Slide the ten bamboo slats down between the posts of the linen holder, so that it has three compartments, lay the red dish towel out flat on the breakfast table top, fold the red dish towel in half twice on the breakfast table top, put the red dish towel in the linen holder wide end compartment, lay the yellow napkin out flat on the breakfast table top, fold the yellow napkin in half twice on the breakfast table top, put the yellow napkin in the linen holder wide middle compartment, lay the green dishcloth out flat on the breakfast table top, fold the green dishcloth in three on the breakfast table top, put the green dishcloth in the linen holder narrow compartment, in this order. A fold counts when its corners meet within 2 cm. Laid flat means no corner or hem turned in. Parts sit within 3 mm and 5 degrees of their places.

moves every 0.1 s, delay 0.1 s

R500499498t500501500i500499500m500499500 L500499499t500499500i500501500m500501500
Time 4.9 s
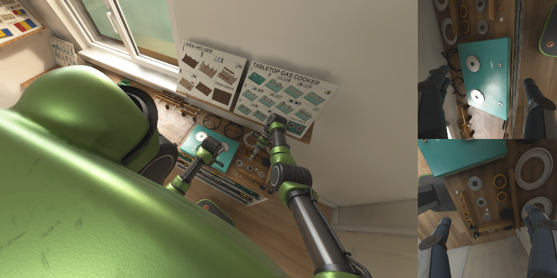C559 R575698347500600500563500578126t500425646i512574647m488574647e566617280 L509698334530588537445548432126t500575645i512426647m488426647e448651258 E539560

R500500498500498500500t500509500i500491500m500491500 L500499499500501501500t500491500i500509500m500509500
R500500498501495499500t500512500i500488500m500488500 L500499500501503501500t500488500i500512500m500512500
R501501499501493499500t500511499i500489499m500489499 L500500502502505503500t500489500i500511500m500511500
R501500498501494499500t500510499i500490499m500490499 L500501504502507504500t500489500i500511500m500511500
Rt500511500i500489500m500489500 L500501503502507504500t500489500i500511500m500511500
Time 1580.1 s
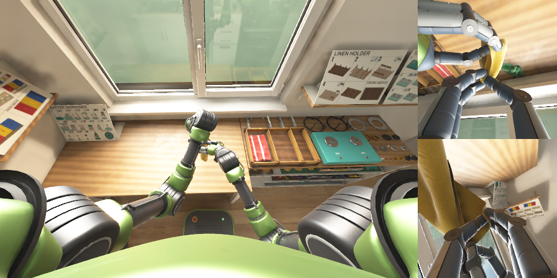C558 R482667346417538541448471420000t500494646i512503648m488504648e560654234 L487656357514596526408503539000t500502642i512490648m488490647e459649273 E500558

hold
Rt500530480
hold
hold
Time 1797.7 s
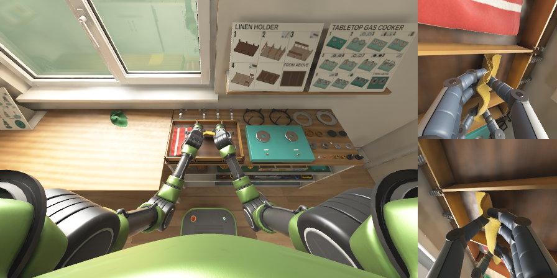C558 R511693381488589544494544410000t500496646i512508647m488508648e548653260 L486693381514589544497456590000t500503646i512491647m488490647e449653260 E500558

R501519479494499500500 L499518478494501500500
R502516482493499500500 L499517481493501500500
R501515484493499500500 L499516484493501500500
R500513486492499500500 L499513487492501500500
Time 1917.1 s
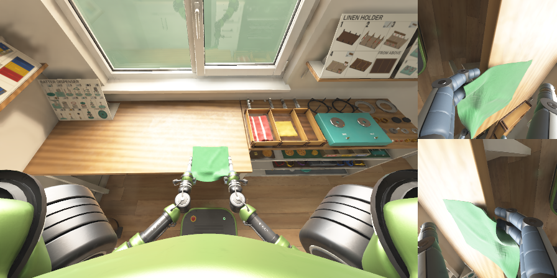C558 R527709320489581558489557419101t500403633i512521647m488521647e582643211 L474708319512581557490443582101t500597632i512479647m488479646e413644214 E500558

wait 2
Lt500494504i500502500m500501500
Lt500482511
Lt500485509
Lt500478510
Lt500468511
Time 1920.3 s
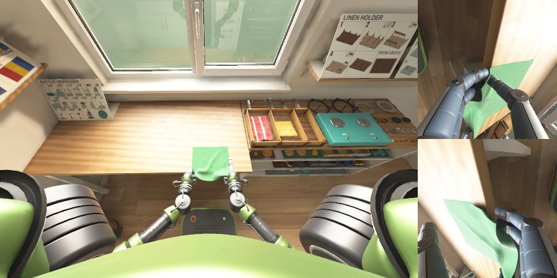C558 R527709320489581558489557419101t500403633i512521647m488521647e582643211 L474709317512581557490443582000t500505647i512493648m488494647e412643214 E500558

Lt500469478m500524486
R501500498 Lt500470479
R502500497
R504500495
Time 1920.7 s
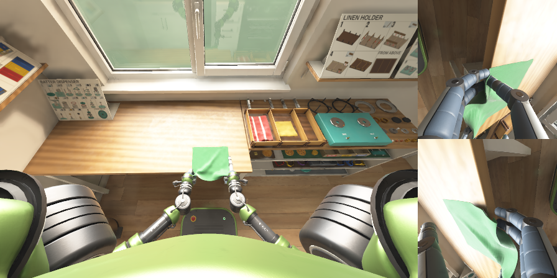C558 R527709320489581558489557419101t500403633i512521647m488521647e582643211 L474709317512581557490443582000t500503645i512495647m488495646e412643214 E500558

R504499494
R504499493
R503499492
R504501492
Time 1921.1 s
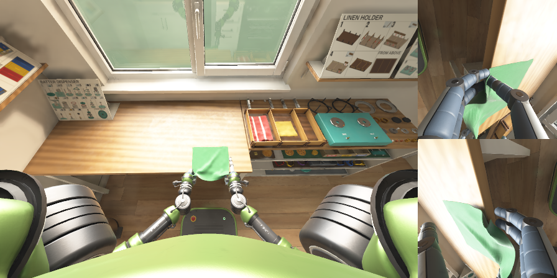C558 R528709319489581558489557418101t500403633i512521647m488521647e583642210 L474709317512581557490443582000t500503646i512495647m488495646e412643214 E500558

R504502492
R504504492
R503505492
R502506492
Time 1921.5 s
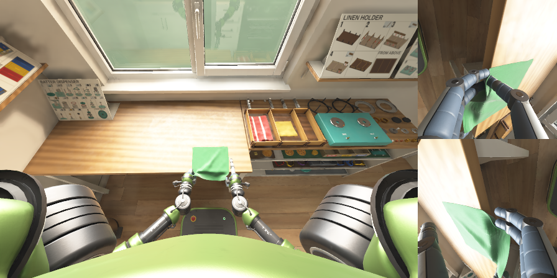C558 R530709316489581558489557419101t500403633i512521647m488521647e586641209 L474709317512581557490443582000t500503645i512495647m488495646e412643214 E500558

R500508492
R498512491501500500500
R496516492502500500500
R495518493503500500500
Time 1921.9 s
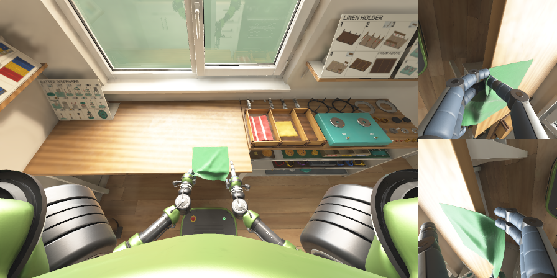C558 R530712314489581558489557419101t500403633i512521647m488521647e588640210 L474709317512581557490443582000t500503646i512495647m488495646e412643214 E500558

R494519496503500500500
R494519499503500500500
R494518501503501500500
R493517501503501500500
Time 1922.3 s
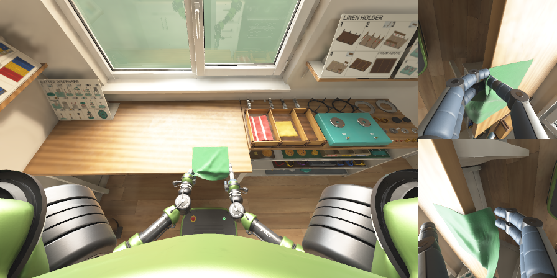C558 R528717312489579561489560421101t500403633i512521647m488521647e590642216 L474709317512581557490443582000t500503646i512495647m488495646e412643214 E500558

R492515501503501500500
R493513501503500500500
R495509501
R497505501
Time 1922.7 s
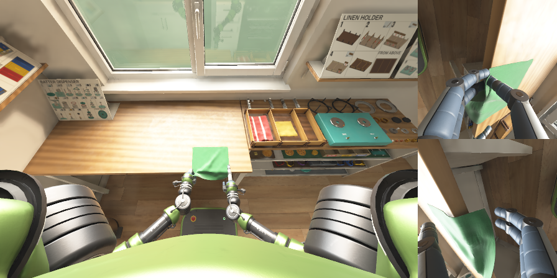C558 R526723312489576563488562423101t500403633i512521647m488521647e589644221 L474709317512581557490443582000t500503645i512495647m488495646e412643214 E500558

hold
hold
hold
hold
R498503500501501500500
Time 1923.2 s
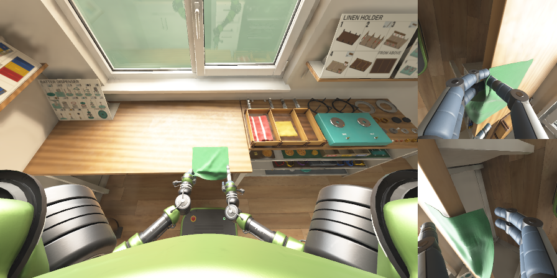C558 R525724313489576564488563423101t500403633i512521647m488521647e588645222 L474709317512581557490443582000t500503645i512495647m488495646e412643214 E500558

R497505500503501500500
R496508502504501500500
R496508504505501500500
R497508506505501500500
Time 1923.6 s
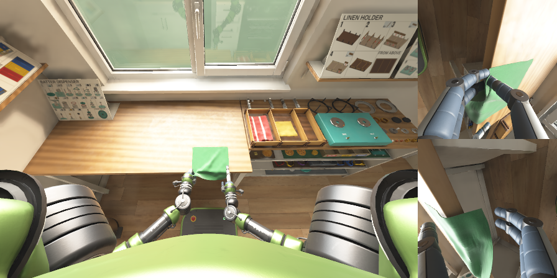C558 R524725313489574566488565425101t500403633i512521647m488521647e587646224 L474709317512581557490443582000t500503645i512495647m488495646e412643214 E500558

R497506508
R498504513
R500502516
R501501519
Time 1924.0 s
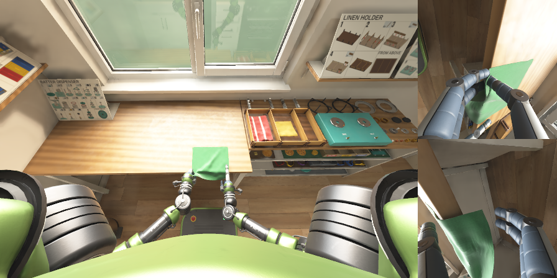C558 R524727316490571569487568428101t500403633i512521647m488521647e584647226 L474709317512581557490443582000t500503645i512495647m488495646e412643214 E500558

R500499520
R500499521501500500500
R501499519
R501498514500500499500
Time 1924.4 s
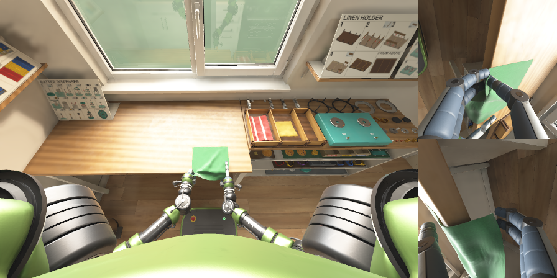C558 R524727322490571569487568428101t500403633i512521647m488521647e578648224 L474709317512581557490443582000t500503645i512495647m488495646e412643214 E500558

R501496507
R501494502499500500500
R501492499499500500500
R501491497498499500500
